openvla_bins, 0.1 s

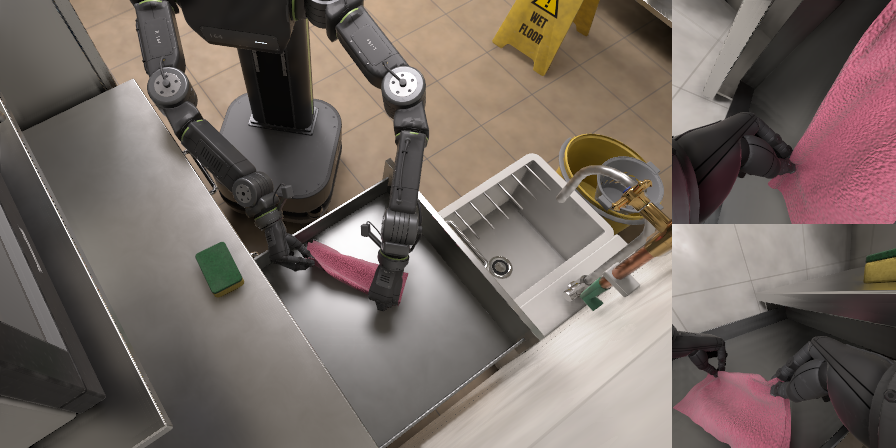R -61 84 1156, 77 46 45, -23 85 -46, 0, tips 13 32 106, 19 41 105, 7 41 107, -8 36 47, -18 35 43. L 102 170 1158, 15 51 85, 41 -81 41, 0, tips 10 -32 105, 20 -39 105, 3 -42 107, -8 -36 47, -18 -35 43. Camera 1141, 0 -43 -90

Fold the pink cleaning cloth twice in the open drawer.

129 125 123 129 129 127 0 128 128 128 128 128 128 128 128 128 128 128 128 128 128 128 129 122 119 132 127 126 0 128 128 128 128 128 128 128 128 128 128 128 128 128 128 128
